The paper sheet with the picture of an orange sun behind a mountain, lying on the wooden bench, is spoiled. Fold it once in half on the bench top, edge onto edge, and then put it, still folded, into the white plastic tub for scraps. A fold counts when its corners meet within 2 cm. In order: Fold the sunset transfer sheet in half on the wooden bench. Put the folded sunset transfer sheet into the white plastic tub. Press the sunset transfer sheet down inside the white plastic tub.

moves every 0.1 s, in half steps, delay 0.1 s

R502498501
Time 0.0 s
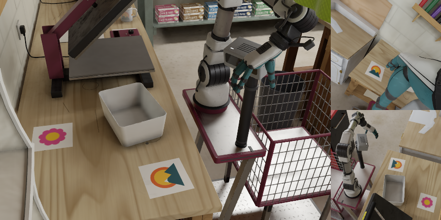C535 R575640481500600500402500479096t515488623i521606624m504606625r487607622e567585579

hold
R497502498
R489506492
R479510484499500502500
R470516480499500504500
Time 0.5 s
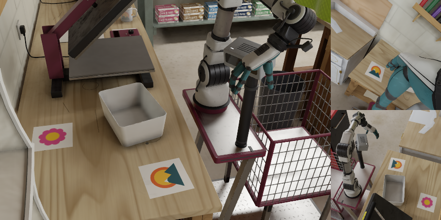C535 R572641480500600500402500479096t515488623i521606624m504606625r487607622e567585579

R461522478
R451528475500498503500e487502485
R444530475e482502484
R433534472499500504500e483504482
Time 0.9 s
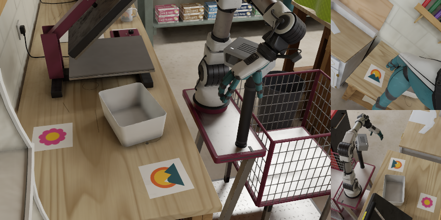C535 R563646475498600500402498478096t515488623i521606624m504606625r487607622e566586576

R432536474499498504500e483504482
R424540475e479504481
R419542481499498502500e475504483
R415544483500496503500e472504484
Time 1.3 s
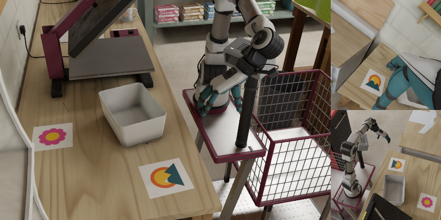C535 R546655469496600500403496477096t515488623i521606624m504606625r487607622e562586571

R414544487e468504486
R415542493500496500500e467504487
R414544497e464504491
R420540502498496499500e465504493
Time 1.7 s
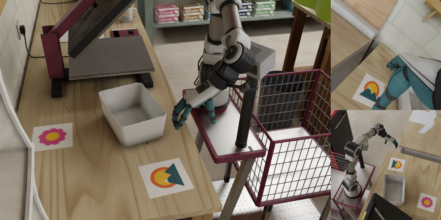C535 R527665466496600501403496474096t515488623i521606624m504606625r487607622e555588568

R425538506500496497500e465504496
R433534509500496497500e467504497
R440532510e467504500
R449526511498496499500e470504503
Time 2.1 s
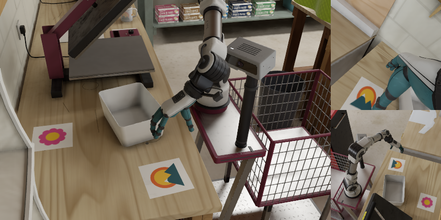C535 R511674467498600501404498471096t515488623i521606624m504606625r487607622e548589566

R454522510e475504503
R464516511498498499500e480502503
R476512509e485502503
R482508507
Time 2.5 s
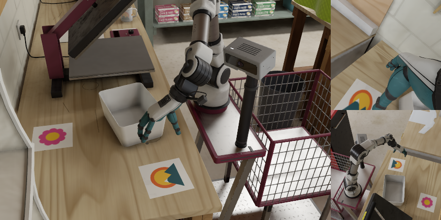C535 R502679469499600500405499470096t515488623i521606624m504606625r487607622e542589567

R493502502500500500500
R499498502
hold
hold
hold
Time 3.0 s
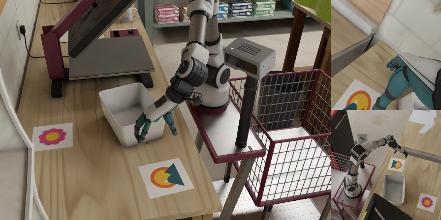C535 R500680470499600500405499470096t515488623i521606624m504606625r487607622e541589567

hold
hold
R504496501
hold
R504496501
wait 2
R509532502t500503501i500497501m500497500r500497500
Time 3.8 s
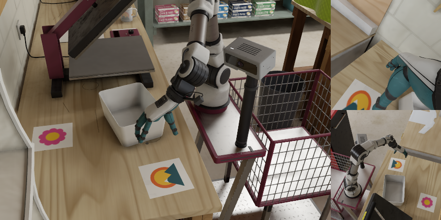C535 R500679470499600500405499470096t515488623i521606624m504606625r487607622e541589567

R515568504t500505502m500498500r500494500
R519584505t500504501i500496501m500496500r500496500
R519580505t500504501i500496501r500494500
R519582505t500513503i500491502m500494501
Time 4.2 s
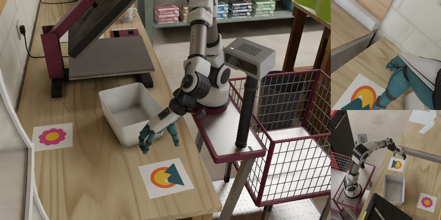C535 R503694470499600500405499470095t515492624i521602625m504603625r488602622e539591563

R519582505t500505500i500495500m500495500r500495500
R519582505m500495500r500496500
R518574503t500497498m500496499
R512546504t500500499i500499499m500496500r500498500
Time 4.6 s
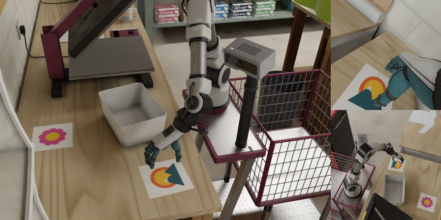C535 R507712471499600500405499470082t515499625i521595626m504597625r488596622e536595554

R505514504t500505501i500497500m500498500
Rt500502500i500498500m500498500
hold
R503500500t500500499i500498500m500497500r500498500
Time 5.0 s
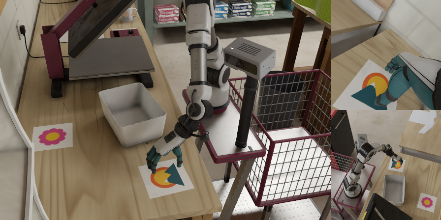C535 R508716472499600500405499470077t515501625i521593626m504594625r488595622e535597551

R500524500t500504500i500497500m500498500
R500548500t499500500i500501500m500499500r500498500
R502548501t499500500i500500499
R502532501t500499500i500501500
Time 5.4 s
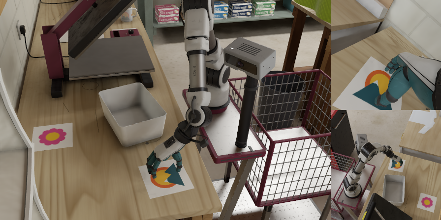C535 R508723471499600500405499470075t515502625i521592626m504592625r488593622e534600547

R502522501i500499500
R502514501
R503508502
R502508504500500500500m500499500
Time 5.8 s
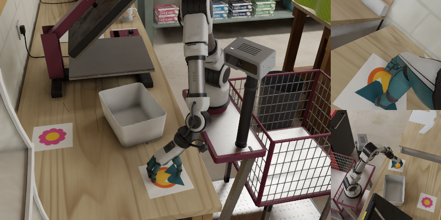C535 R508727471499600500405499470076t515502624i521592625m504592625r488593622e532602544

hold
Rm500499501
hold
R503506502
R503504502t500501500r500496500
Rt500505500i500497500m500498500r500494500
Rt500510500i500494500m500496500
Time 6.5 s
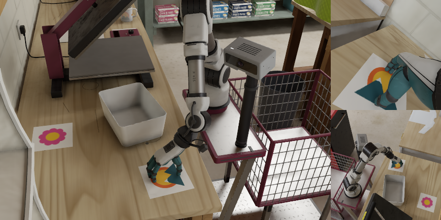C535 R507727471499600500405499470075t515502624i521592625m504593625r488592622e532602544

Rt501513500i500493500m500495500r500497500
Rt501513500i500494500m500494500r500497500
Rt501512500i500495500m500494500r500496500
Rt500508500i500497500r500496500
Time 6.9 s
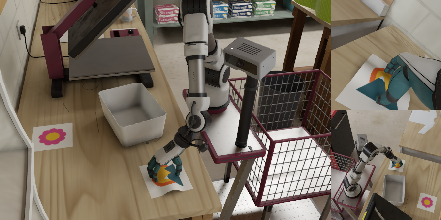C535 R508727471500600500405500470065t515507624i521585625m504589625r488586622e532602544

Rt500504500i500499500m500498500r500498500
Rt500499500i500502500m500500501r500502500
Rt500497500i500503500m500501500r500504500
Rt500497500i500504500r500504500
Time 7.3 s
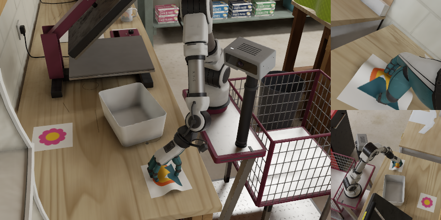C535 R508727471500600500405500470060t515509624i521584625m504586625r488584622e532602544

Rt500496500
Rm499501501
Ri500502500
Rt500498500i500501500m499499501r500499500
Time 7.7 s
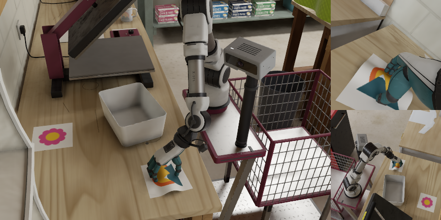C535 R508727471500600500405500470064t515508624i521586625m504587625r488587622e532602544

Rt500499501
Ri500498500m500499501
hold
Ri500499500r500496500
Rt500505500i500498500m500498500r500495500
Rt501510499i500496500m500497499
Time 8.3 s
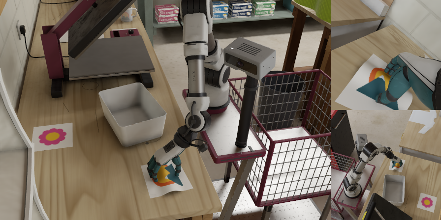C535 R507726471500600500405500470064t515507625i521586625m504586625r488586622e532602544

Rt501512499i500495500
Rt501512499i500495500m500496500r500498500
Rt501512499i500494500m500495500r500497500
Rt501511499i500493500m500495500r500495500
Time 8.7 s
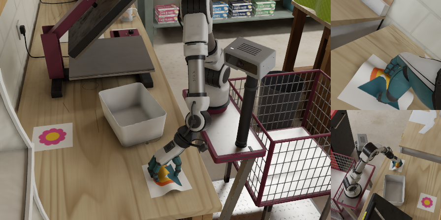C535 R508727471500600500405500470055t515513624i521583625m504583625r488581622e532602544

Rt500510499i500493499m500495500r500495500
Rt500508499i500492499m500495500r500495500
Rt500506500i500492500m500495500r500495500
Rt500506500i500494500m500496500r500496500
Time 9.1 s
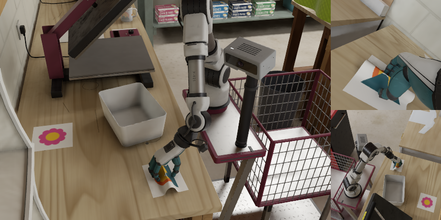C535 R508727471500600500405499470039t515522623i521576625m504577625r488576622e532602544

Rt500506500i500494500m500496500r500496500
Rt500506499i500494499m500496500r500496500
Rt500506499i500495499m500496500r500496500
Rt500507499i500495500m500496500r500496500
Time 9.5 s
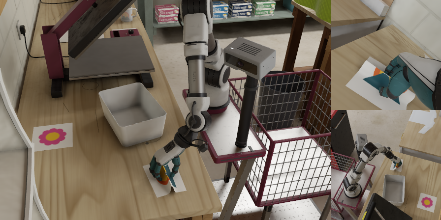C535 R508727471500600500405500470029t515527623i521570625m504572625r488570622e532602544

Ri500496500r500497500
Rm500497500r500497500
Rt500501500r500497500
Rt500498501r500497500
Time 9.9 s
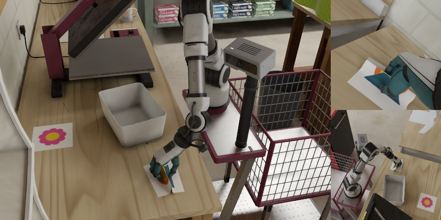C535 R507727471499600500405499470019t515533622i521567625m504568624r488566622e532602544

Rt500497501i500499500
Rt500496501r500498500
Ri500500501m500500501
hold
Ri500499500m500499500
Rt500502500i500498500m500498500r500498500
R502502501t500506499i500495499m500497499
Rt500507498
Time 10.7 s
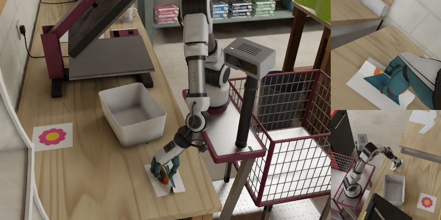C535 R507727471499600500405499470020t516531623i521566625m504566625r488563622e532602544

R503500502t500507498i500495499m500497499
Ri500496499r500499500
R502498501m500498500
R502496501t500502500i500497500r500498500
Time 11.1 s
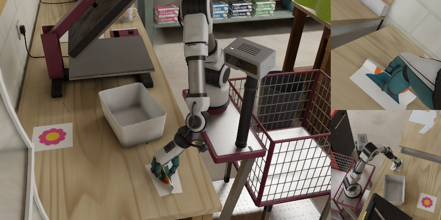C535 R508727471499600500405499470009t516538621i521561624m504563624r488561622e532602544

R502494501m500499500
Rt500502500m500499500
R502492501t500502500i500498500m500498500r500498500
R502490501t500502500m500498500
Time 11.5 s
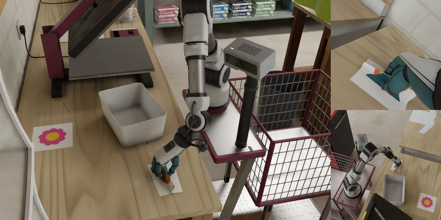C535 R508726472499600500405499470005t516540621i521559624m504561624r488560622e532602544

Rt500502500i500498499m500498500r500498500
Rt500502500i500498499m500498500r500498500
Rt500502500
Ri500498500m500498500
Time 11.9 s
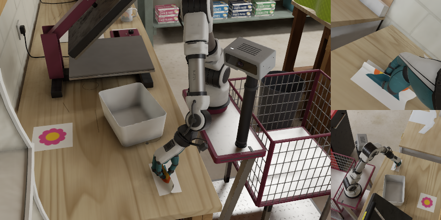C535 R508726472499600500405499470001t516542622i521557623m504559624r488557622e533601545

Rt500502499r500499500
Ri500497500r500498500
R502492501t500503499m500499500
R502484501
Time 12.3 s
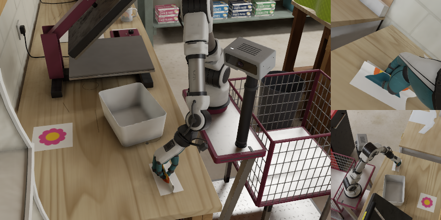C535 R508725472499600500405499470000t516542622i521556624m504557624r488556622e533601545

R503474500m500499500
R503466500i500497499r500499500
R502462501m500499500
R502464501t500504499
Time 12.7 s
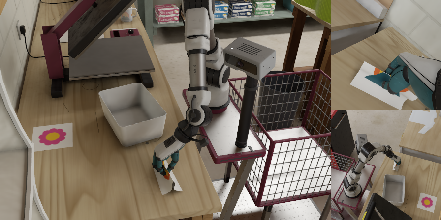C535 R508720471499600500405499470000t516542622i521556624m504557624r488555622e534599547

R498474499503500492500
R496486499509498479500m500498500
R496496499510498470500i500496499r500499500
R494498498510498467500t500504499e448512513
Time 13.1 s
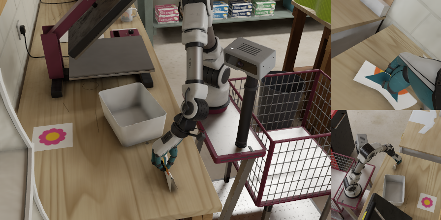C535 R507716472509599504405510469000t516542622i521556624m504557625r488554622e533597551

R495498496510496467500e440518510
R494498498511496468500t500505499m500498499r500499500
R496498499511498468500
R496498499513498467500t500505498
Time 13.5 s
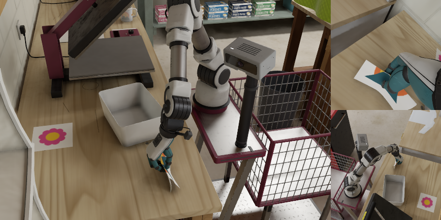C535 R507716471532594513411534469000t516542622i521556625m504556625r488553622e522601553

R496498499513496467500t500505498i499495498r500499500
R497500498511496468500m500497499
R497500498511498468500
R496500499510498467500
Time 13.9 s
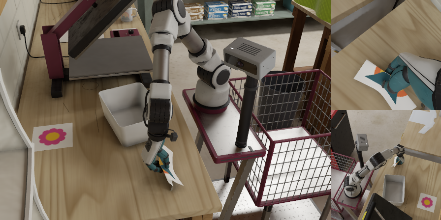C535 R507716471553582522423557472000t516542622i521556625m504556625r488552622e509608553

R496500499510498467500
R497502498513498467500
R497502498511498468500
R497502498511496468500e448558488
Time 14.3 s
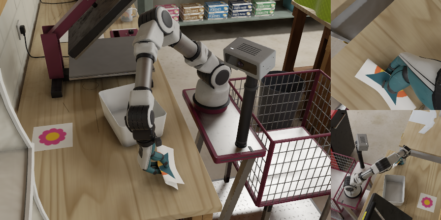C535 R506716471571565529440576476000t516542622i521557625m504556625r488552622e498617551

R497500500508498476500
R500500500504500488500
hold
hold
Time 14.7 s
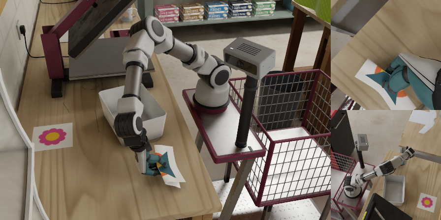C535 R506715471578553533451585479000t516542622i521557625m504556625r488552622e490626549

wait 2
R492510497502500494500
R485522493504500491500
R480526493
R480520493498500503500
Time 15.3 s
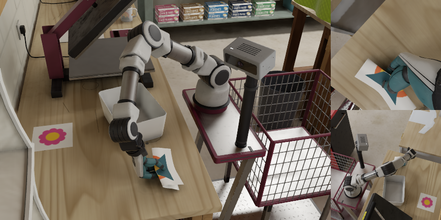C535 R504719470580549534455587481000t516542622i521557625m504556625r488552622e488630547

R479516491493500515500
R480514493491500526500
R485514493487500533500
R486514495486500535500t500504499i500495499m500498499
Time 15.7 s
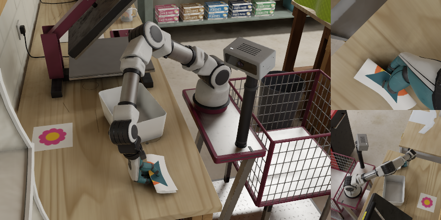C535 R498723468573561531444580477000t516542622i521557625m504556625r488552622e489630546

R492506497486500535500t500503499i500496499m500499499
R497500500486500535500t500502499i500496499e541454509
R502498501485500536500t500501500i500498499m500503501r500502500
R500496500483500535500t499494501i500502500m500506501r499507500
